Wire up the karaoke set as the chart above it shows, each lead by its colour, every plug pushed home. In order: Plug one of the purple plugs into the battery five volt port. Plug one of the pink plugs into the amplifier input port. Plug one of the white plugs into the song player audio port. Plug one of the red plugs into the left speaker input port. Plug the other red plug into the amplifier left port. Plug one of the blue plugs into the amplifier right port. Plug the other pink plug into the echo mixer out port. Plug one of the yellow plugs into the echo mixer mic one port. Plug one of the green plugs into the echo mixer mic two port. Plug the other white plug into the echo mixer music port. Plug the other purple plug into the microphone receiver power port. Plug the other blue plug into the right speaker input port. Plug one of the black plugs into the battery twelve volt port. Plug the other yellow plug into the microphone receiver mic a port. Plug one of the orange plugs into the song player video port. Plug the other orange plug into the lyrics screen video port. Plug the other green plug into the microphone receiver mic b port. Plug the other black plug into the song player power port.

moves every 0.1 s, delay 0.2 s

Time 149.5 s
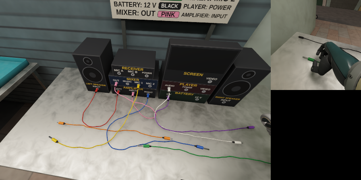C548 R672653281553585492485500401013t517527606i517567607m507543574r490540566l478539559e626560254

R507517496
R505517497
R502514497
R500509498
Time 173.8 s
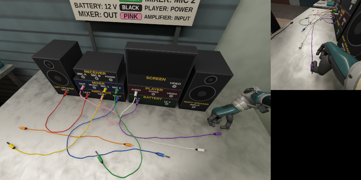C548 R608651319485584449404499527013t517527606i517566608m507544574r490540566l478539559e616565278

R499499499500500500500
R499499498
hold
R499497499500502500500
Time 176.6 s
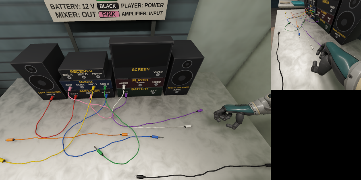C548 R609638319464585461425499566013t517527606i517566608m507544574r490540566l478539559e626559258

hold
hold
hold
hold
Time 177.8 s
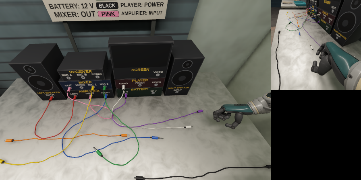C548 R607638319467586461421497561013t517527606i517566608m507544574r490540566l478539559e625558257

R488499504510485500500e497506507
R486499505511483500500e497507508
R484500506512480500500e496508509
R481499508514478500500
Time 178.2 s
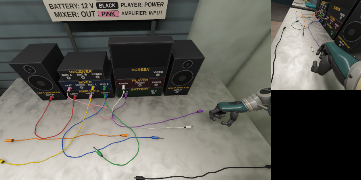C548 R603639321475591468410490541013t517527606i517566608m507544574r490540566l478539559e625560259

R480499508516476501500
R478498509518475502500e496508509
R477499509519473502500e495512510
R476499510520471503500e494513511
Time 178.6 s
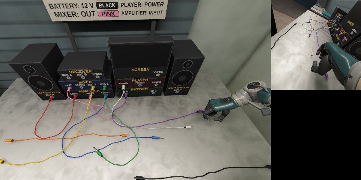C548 R595638326483597483401483504013t517527606i517566608m507544574r490540566l478539559e623562263

R474499511522470504500e494513510
R473498511523469504500e494515509
R472497511525468505500e494516508
R471496512526468506500e493518509
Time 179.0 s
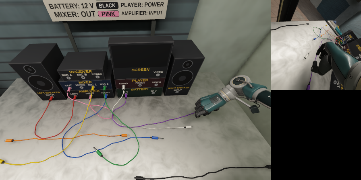C548 R584638332480598507412486455013t517527606i517566608m507544574r490540566l478539559e621568267

R472495512526468507500e493518506
R473493511527467507500e492520506
R474492511528467507500e492522503
R476491510529468507500e492523501
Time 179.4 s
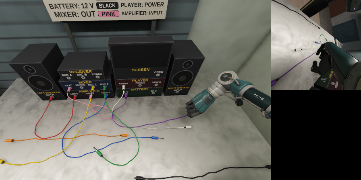C548 R571636338461587530445505417013t517527606i517566608m507544574r490540566l478539559e618576269

R479490508529469507500e492523499
R482488507529470506500e492523497
R486488506530471505500e492524495
R491488504530472504500e492524492
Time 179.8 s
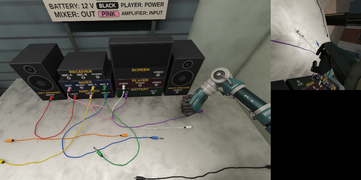C548 R561630343436566540485540410013t517527606i517566608m507544574r490540566l478539559e615586269

R495488502530473503500e492525490
R498489501530475502500e491525488
R501491499531476501500e490526485
R502493498532477499500e490526482
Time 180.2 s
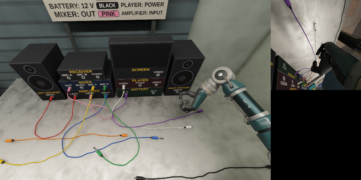C548 R558625344417545535515576437013t517527606i517566608m507544574r490540566l478539559e611596264

R503495496532479498500e489526480
R504495495532481496500e489524477
R506496494532483494500e489523475
R509498493531485491500e488522474
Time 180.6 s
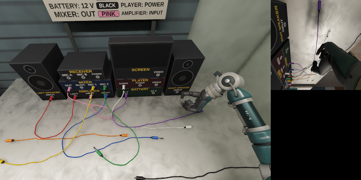C548 R560622342409533525530594486013t517527606i517566608m507544574r490540566l478539559e607607255

R512498491529486489500e488520473
R514498489528488487500e488517472
R517499488526489485500e488515470
R520499486523491483500e488513471
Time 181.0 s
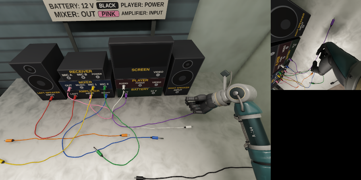C548 R566622339410537521543584535013t517527606i517566608m507544574r490540566l478539559e602616244

R522499485521492482500e489511471
R523500484518493481500e489509471
R524499483516495480500e489507473
R524499482513496479500e490505474
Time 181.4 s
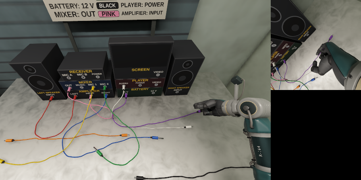C548 R576623333419554524555555563013t517527606i517566608m507544574r490540566l478539559e597621231

R524499481510496480500e491503475
R523498482509496481500e492502477
R521498483507497482500e492502479
R518498484505498484500e493501482
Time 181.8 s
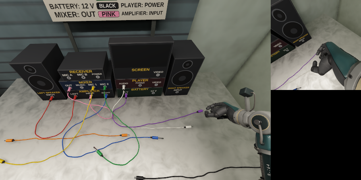C548 R588623326436571530563525574013t517527606i517566608m507544574r490540566l478539559e593622221

R516498486504498486500e494500484
R514498487503499488500e495500487
R511498489502499490500e496500490
R508498492501499492500e498499493
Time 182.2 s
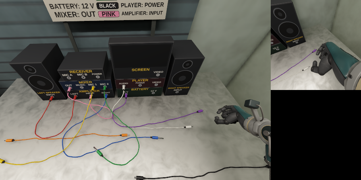C548 R597622320452581534564506577013t517527606i517566608m507544574r490540566l478539559e590623214

R504498495500499495500e499499496
R502499498500500498500e499499498
R500500499e500500499
hold
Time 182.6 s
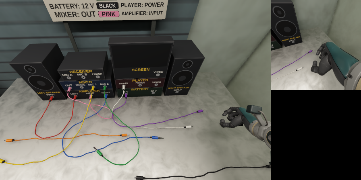C548 R600622318459584534563500577013t517527606i517566608m507544574r490540566l478539559e589623212

hold
hold
R498505507500500499500
R498512516
R498517523
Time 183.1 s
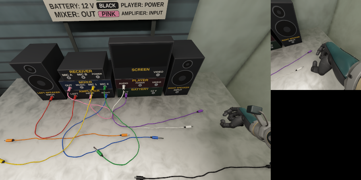C548 R600622318459585534564500577013t517527606i517566608m507544574r490540566l478539559e589623212

R498520529
R497525537e497508528
R497528543e495509534
R497530543e494508534
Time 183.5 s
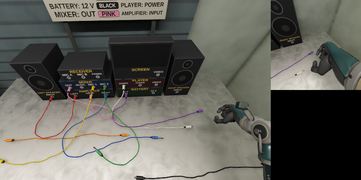C548 R599630329459585534563500577013t517527606i517566608m507544574r490540566l478539559e590625221

R498530538
R498530526
R498528514
R499522504
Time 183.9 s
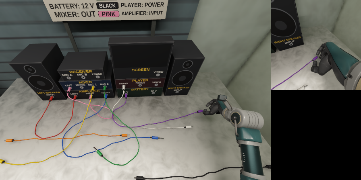C548 R598644346459585533563500578013t517527606i517566608m507544574r490540566l478539559e587627233

R499514499e492504499
R499507498e494504499
Re498502500
hold
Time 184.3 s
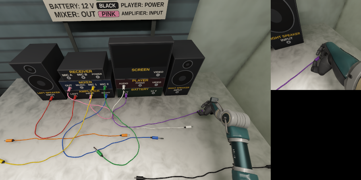C548 R598652348459585534563500577013t517527606i517566608m507544574r490540566l478539559e585629234

hold
hold
R497497497499504501500
R495494495498509503500
R494492493498513505500
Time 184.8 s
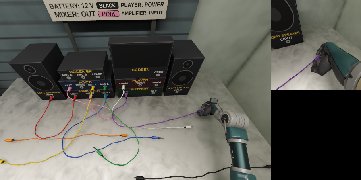C548 R598652348459585534564500577013t517527606i517566608m507544574r490540566l478539559e584629234

R493490492497516506500
R491489490496520508500
R490487489495523509500e486506505
R490486489494523509500e523489497
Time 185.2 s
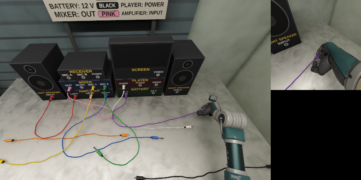C548 R596649346460583539579509561013t517527606i517566608m507544574r490540566l478539559e576633234

R490486490495522508500e552474493
R489490489495523508500e560464497
R486492488496525507500e553463506
R485494488497526505500e546463513
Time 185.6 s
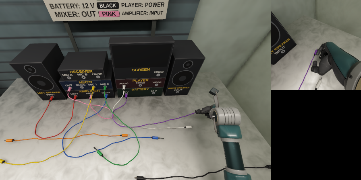C548 R592643342465581547593523530013t517527606i517566608m507544574r490540566l478539559e592625233

R484497488498526504500e537465520
R485499487499527502500e527471526
R485500487499527501500e515481529
R486500488499527500500e503491531
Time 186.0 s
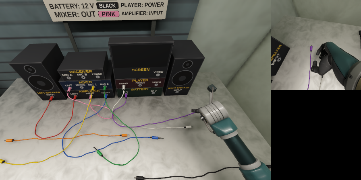C548 R586641337479580556595530492013t517527606i517566608m507544574r490540566l478539559e607611241

R485501489498526499500e494498531
R486501491498521499500e498492531
R488501494498515499500e509475534
R492500495497512498500e517459538
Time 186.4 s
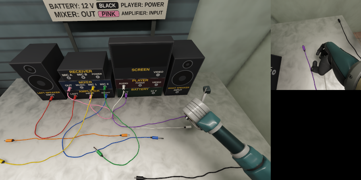C548 R580642332503581559584530455013t517527606i517566608m507544574r490540566l478539559e607608255

R494500494496512498500e514455538
R494501493496513498500e507457538
R493501494495514498500e500461538
R493501494494515497500e494466537
